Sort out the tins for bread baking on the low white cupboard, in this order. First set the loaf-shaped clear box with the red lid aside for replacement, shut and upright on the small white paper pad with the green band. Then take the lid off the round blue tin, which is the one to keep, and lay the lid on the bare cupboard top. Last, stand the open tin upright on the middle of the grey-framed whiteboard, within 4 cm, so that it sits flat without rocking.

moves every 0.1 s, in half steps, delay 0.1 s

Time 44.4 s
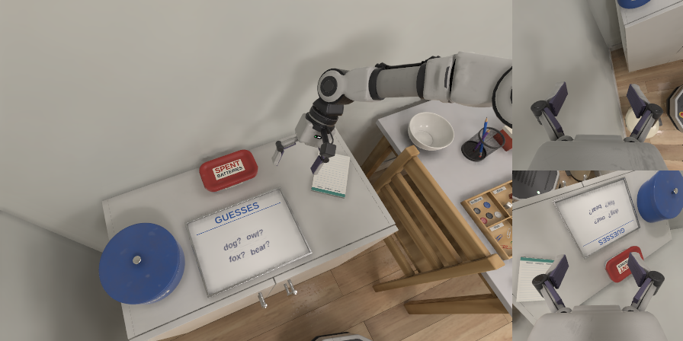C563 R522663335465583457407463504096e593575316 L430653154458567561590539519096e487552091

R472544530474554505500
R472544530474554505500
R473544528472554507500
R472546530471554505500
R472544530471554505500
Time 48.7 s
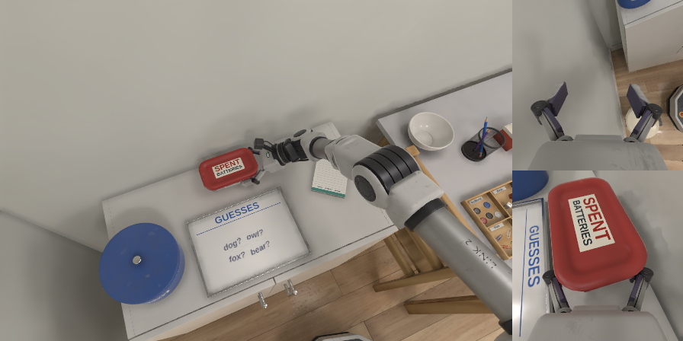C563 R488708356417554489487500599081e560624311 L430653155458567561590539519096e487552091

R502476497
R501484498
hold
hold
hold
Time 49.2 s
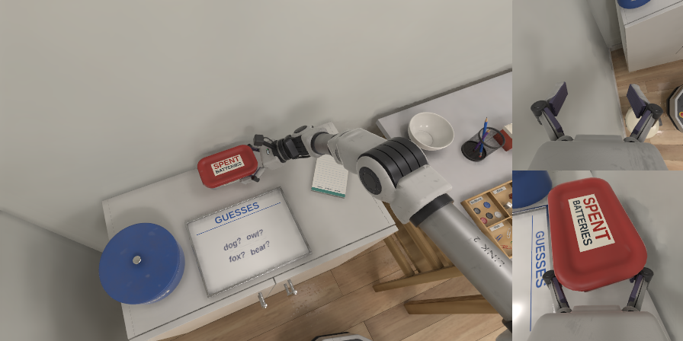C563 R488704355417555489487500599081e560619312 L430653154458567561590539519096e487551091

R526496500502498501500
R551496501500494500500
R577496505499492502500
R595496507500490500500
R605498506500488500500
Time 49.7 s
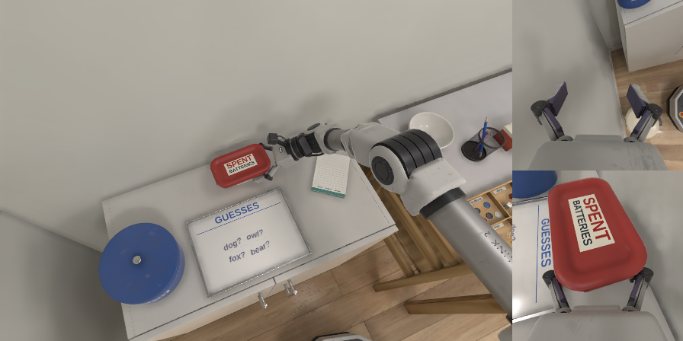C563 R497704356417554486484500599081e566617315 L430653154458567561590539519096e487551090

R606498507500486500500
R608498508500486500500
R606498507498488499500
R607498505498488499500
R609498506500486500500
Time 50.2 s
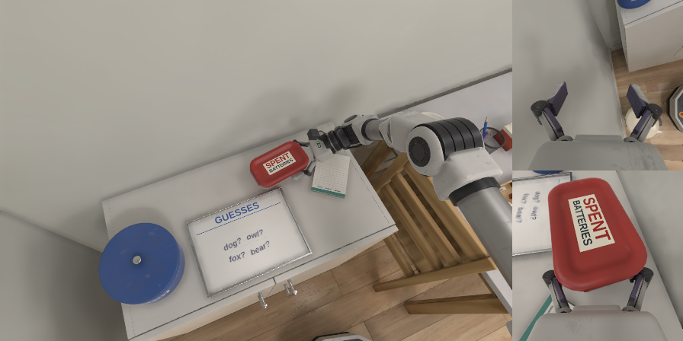C563 R525704359419554478473499596081e583615321 L430653155458567561590539519096e487552091

R608498508500486500500
R606498507500488500500
R603498505500488500500
R598498504498488499500 L502500497
R575496504498490499500
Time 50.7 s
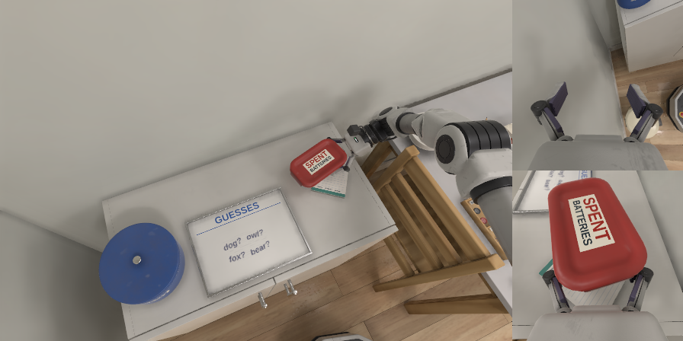C563 R556705362422554468461499592081e599619323 L430653155458567561590539519096e487552091

R556496501500494500500
R535498500
R520498498500498500500
R509496496
hold
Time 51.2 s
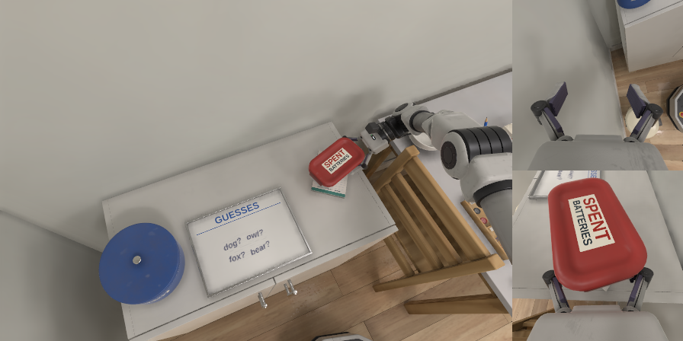C563 R567705363424554464457500590081e604623323 L430653154458567561590539519096e487552091

hold
hold
R502506497
R502516497
R500520496
R499518494500500500515
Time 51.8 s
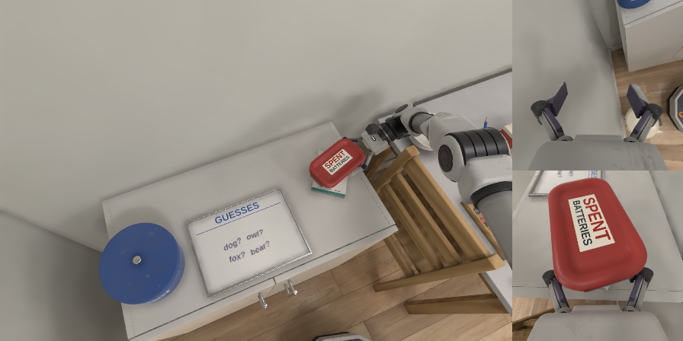C563 R567707363424554464457500590081e603626322 L430653154458567561590539519096e487552091

hold
R502500497
R502496497
hold
hold
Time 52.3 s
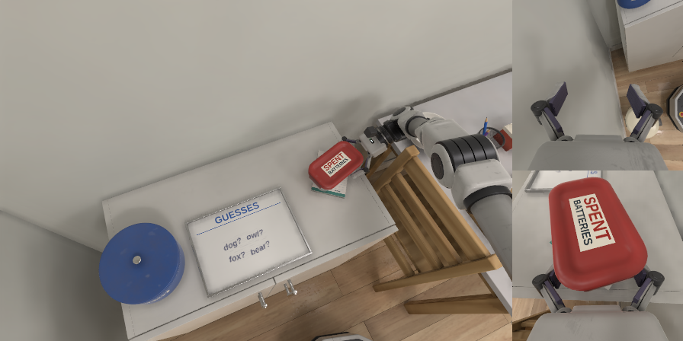C563 R567710362424554464457500590096e602629322 L430653154458567561590539519096e487552091

R519486507
R540474515
R553462521501500503500
R556450520499500506500
R531426510492500516500
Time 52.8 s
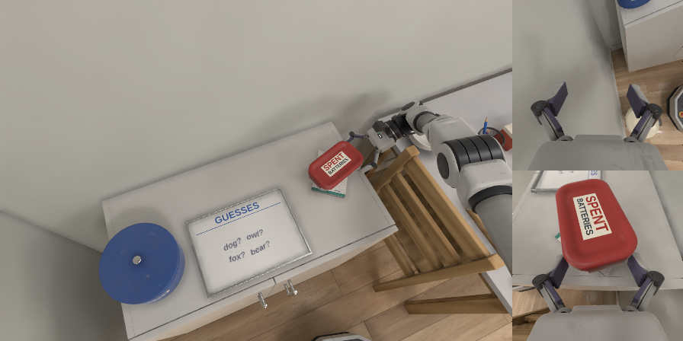C563 R574705366424554464457500590096e606630322 L430653155458567561590539519096e487552091

R503410495490500524489
R471432478491500518500
R450464462495500509500
R440482453498498503491
R430486445
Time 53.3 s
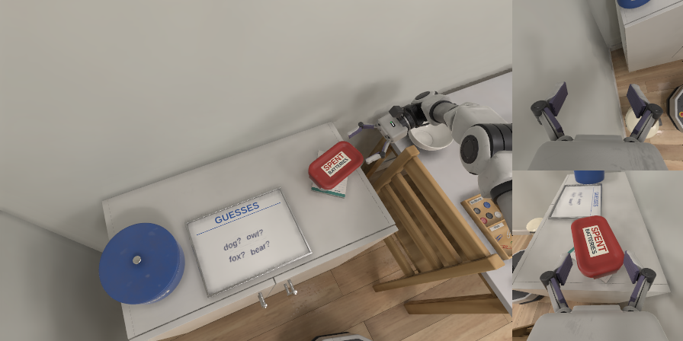C563 R573690364417542462458500591085e612618323 L430653154458567561590539519096e487552091

R417486440500500500491
R412484436
R410482437501500498495
R410478440501502498500
R409474442502504497500
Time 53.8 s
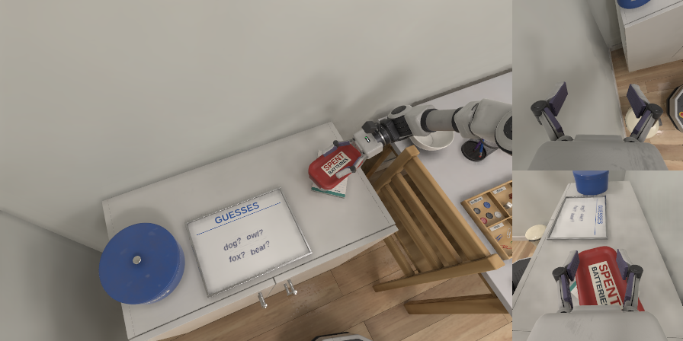C563 R553687351417541462458500591063e620606323 L431653154458567561590539519096e487552091

R411470443501504494500
R413466444502506492497
R413462446502508492500
R412458448502508492500
R414458449502508492500
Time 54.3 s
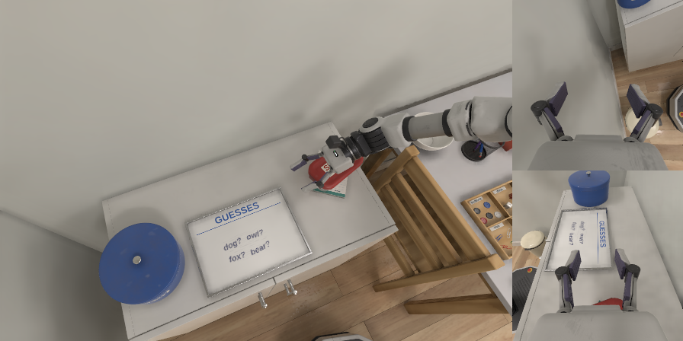C563 R529681336418546466462501592058e617598322 L430653155458567561590539519096e487552091

R414458449504510490500
R412458448504510490500
R414458449502508492497
R412458448502508492500
R414460449504510490500
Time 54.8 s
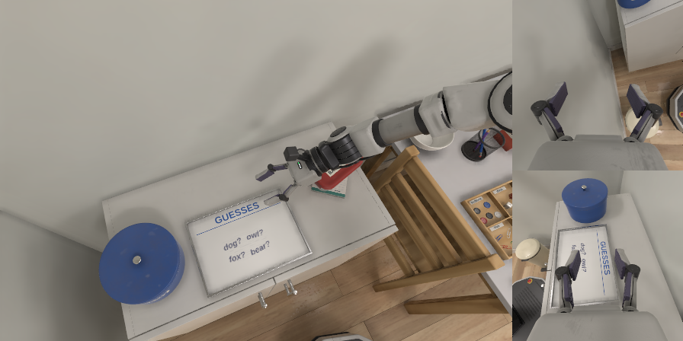C563 R505671324420553473469502595058e595580319 L430653155458567561590539520096e487551091

R412460448504510490500
R413460446502510492500
R412460448502508492500
R414460449502508492500
R412460448502508492497
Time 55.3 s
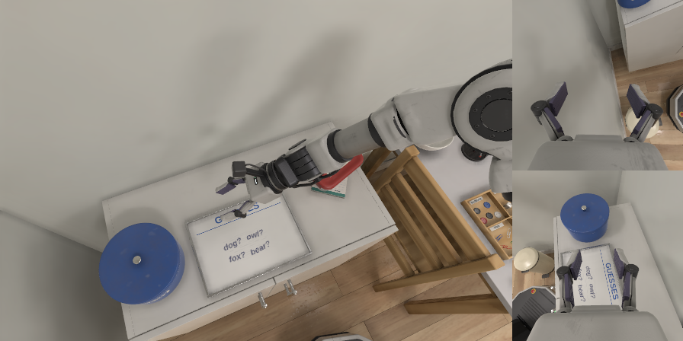C563 R481661311423561481477502597055e568564303 L430653154458567561590539520096e487551091

R413460451502510492500
R413460451502510492500
R414460449502508492500
R412460448502508492500
R413460451502510492500
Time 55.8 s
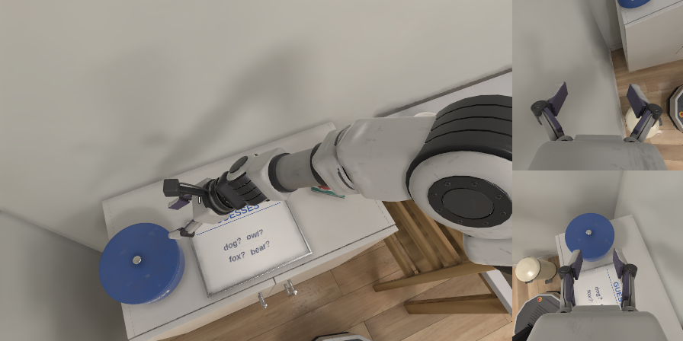C563 R455649297428568489486501599052e546556280 L430653154458567561590539520096e487551091

R416460453502508492497
R421464456502508492500
R441472466503506495500
R461480476501504498500
R481488488500502500500
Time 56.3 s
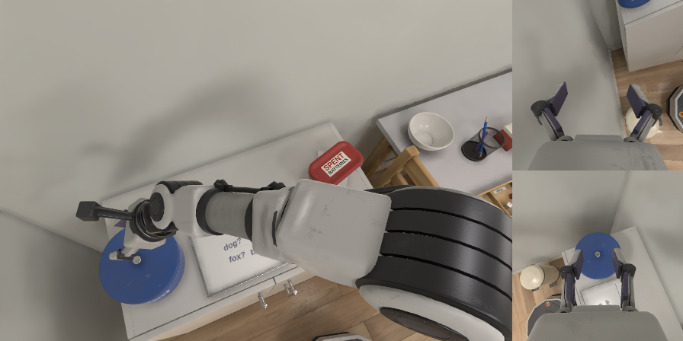C563 R434640285433574496493500600049e533558261 L430653154458567561590539520096e487551091

hold
hold
hold
hold
hold
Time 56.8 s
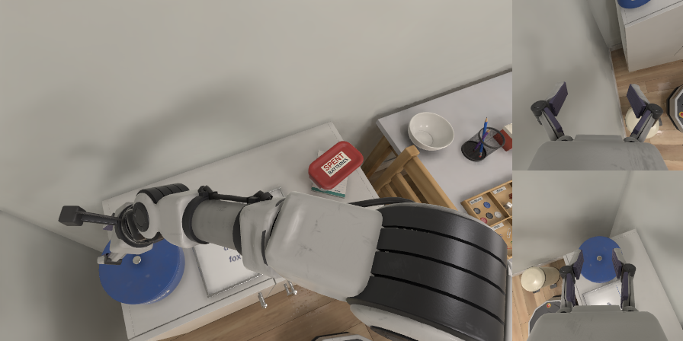C563 R431639283433574496494500600049e531559259 L430653154458567561590539520096e487551090

R505500503
R505502503
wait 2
R504498500
hold
R504500500 L504500500
R504510500e494518501 L504508500e496514507
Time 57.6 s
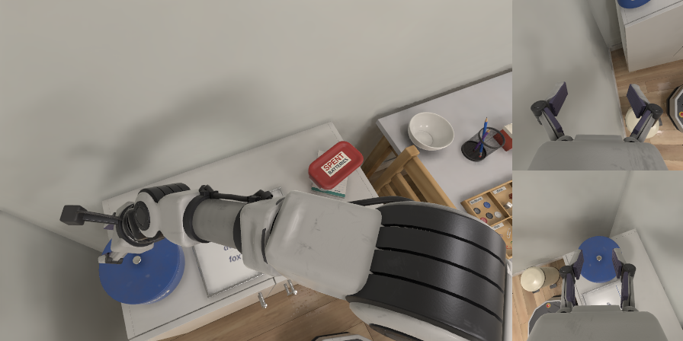C563 R431639284433574496494500600049e531559260 L430653154458567561590539519096e487551090

R504524500e494532501 L504522500e496526507
R504536500e494544501 L504536500e495540509
R502544501e494550501 L503546502e492546509
R503550499e493554503 L503548502e491550511
R504546500e494552501 L503546499e493548507
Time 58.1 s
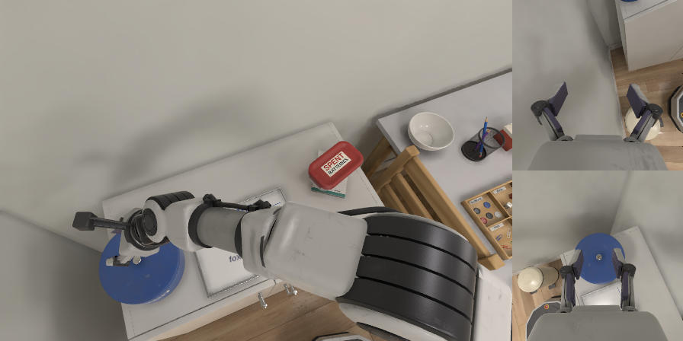C563 R431648284433574496494500600049e531566260 L430662154458567561590539519096e487559091

R504542500e494550501 L504542500e496546507
R504540500e496550502 L504540500e496544507
R504540500e494550501 L504538500e496544507
R504540500e494550501 L504540500e496544507
R503540499e494550501 L504540500e496544507
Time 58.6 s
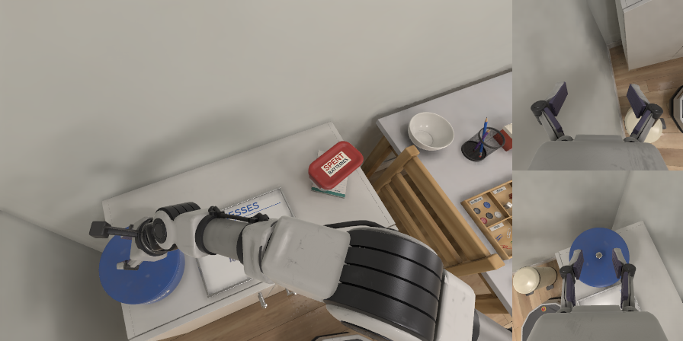C563 R431660284433574496494500600049e531578260 L430674154458567561590539520096e486570091

R503538499e496548502 L504538500e496542507
R504538500e496548502 L504538500e496542507
R504538500e496548502 L504538500e496542507
R504538500e496548502 L504538500e496542507
R504536500e496546502 L503536499e499540506
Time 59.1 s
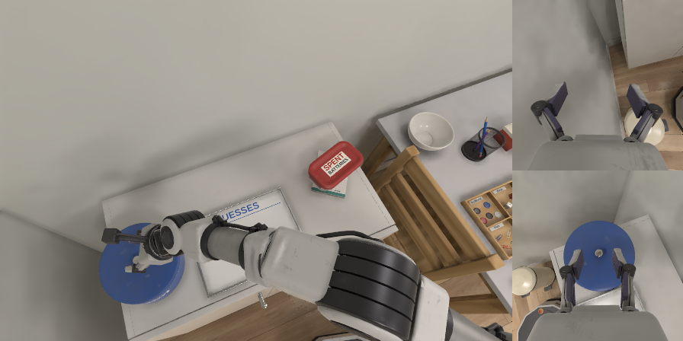C563 R431671284433574496494500600049e531589260 L430685154458567561590539520096e486582091

R504532500e497544501 L503530499e502538504
R502518501e498534499 L503518502e502528504
R503506499
L504498500
hold
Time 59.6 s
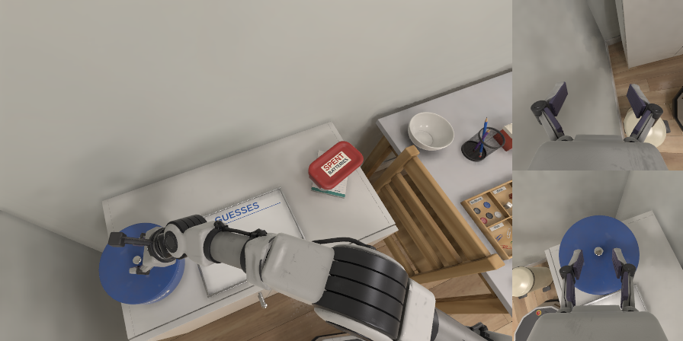C563 R431677284433574496494500600049e532597260 L430690154458567561590539520096e488589091

hold
hold
R496514502
R490530501
R486542501
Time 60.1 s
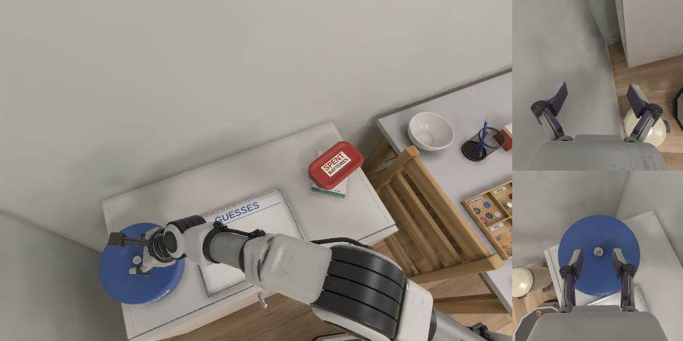C563 R431678284433574496494500600049e531598260 L430690154458567561590539520096e487589090

R483542501
R486538501
R490530501
R496516502
R502504501
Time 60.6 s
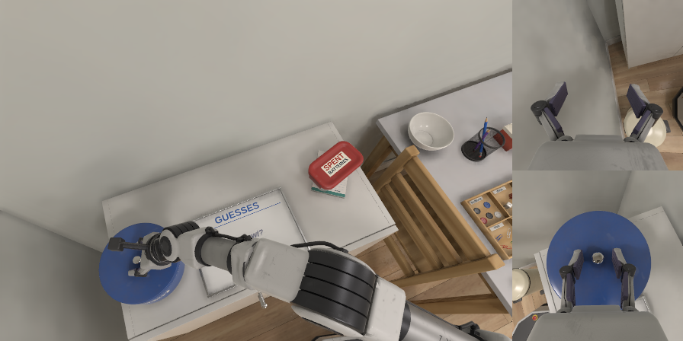C563 R426689284433575496494500600049e526607261 L430690154458567561590539519096e487589090

hold
R504498500500500500460
R503500499500500500460
R503500499500500500460
R504498500500500500473
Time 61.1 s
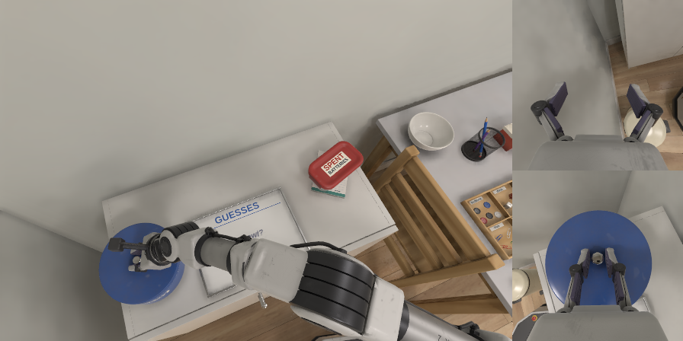C563 R426689284433574496494500600020e525608261 L430690154458567561590539520096e487589090

R504498500
hold
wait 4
R512498481
R519498462
R523498451
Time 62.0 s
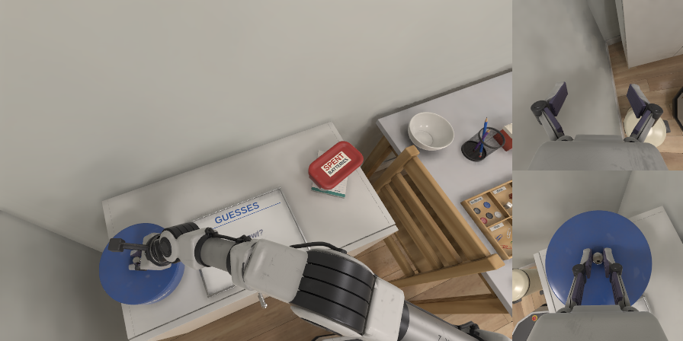C563 R426689284433574496494500600019e526607260 L430690154458567561590539519096e487589090

R526498450
R526498450
R525498452
R518484464
R513466480
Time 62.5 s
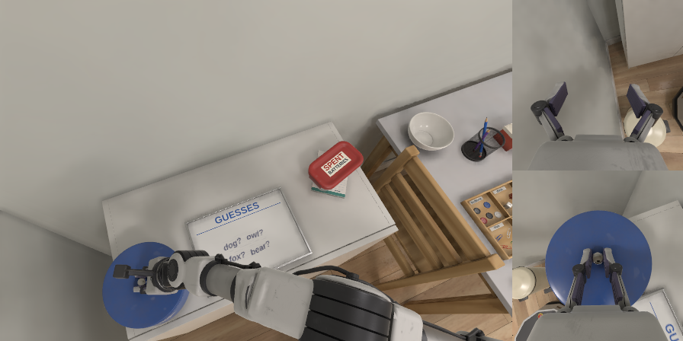C563 R432689270433574496494500600019e527599250 L430690154458567561590539520096e487589090

R510458492
R507458500
R505474503
hold
hold
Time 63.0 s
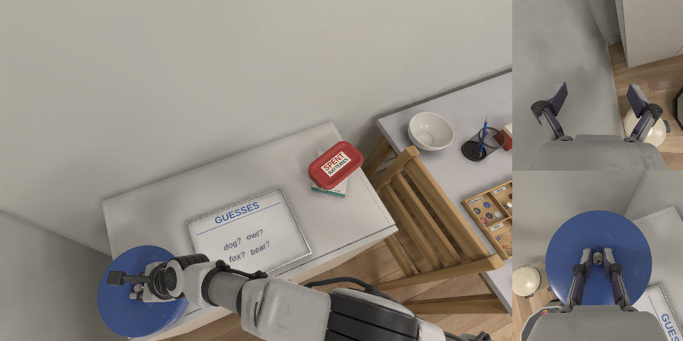C563 R433680267434575496494500600019e530593247 L430690154458567561590539520096e487589091

hold
R498498522499506502500
R493498545499510502500
R486498569500514500500 L503498502
R481498587502518501500
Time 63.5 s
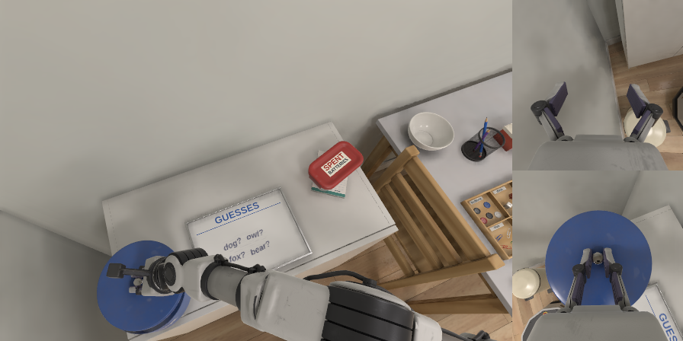C563 R432680272433574498497500600019e530595250 L430690154458567561590539520096e487589091

R479498595502522501500
R480496598502522501500
R479494600501522503500
R479496600501522503500
R479498600502522501500
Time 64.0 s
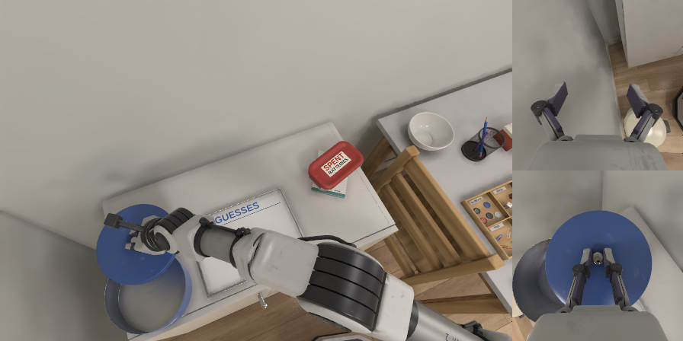C563 R426680294434575509513500599019e527606263 L430690154458567561590539520096e487589090

R480502593502522501500
R484530575502518501500
R491560549502512504500
R497580524502506504500
R501582506
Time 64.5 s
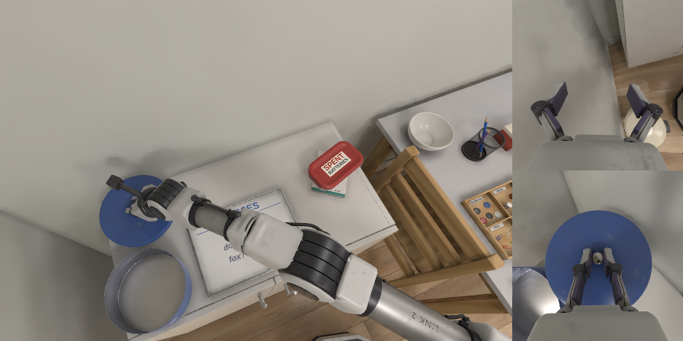C563 R420687318437575521531500595019e523627272 L430690154458567561590539520096e487589090

R504570498
R505554496
R507540497
R506530499500500500526
R506516499
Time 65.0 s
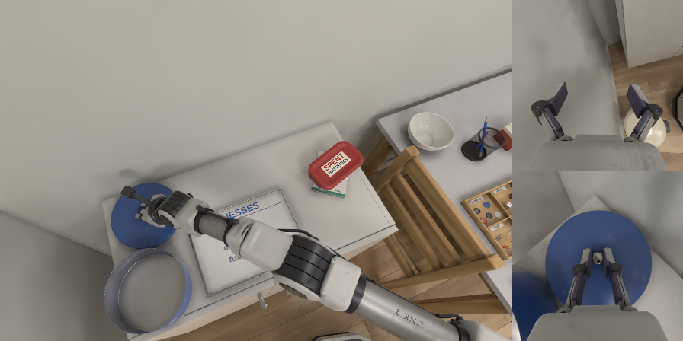C563 R419704319436574522532500595019e522640273 L430690154458567561590539519096e487589090

hold
hold
hold
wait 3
R507498497
R508498495
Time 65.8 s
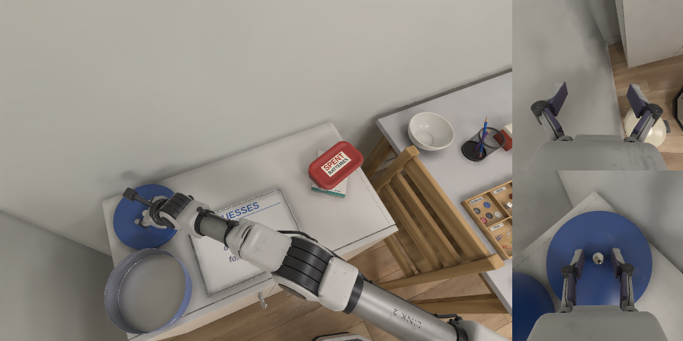C563 R419707319437574522532500595045e522643273 L430690154458567561590539520096e487589090

hold
hold
hold
R506476499
R506454499
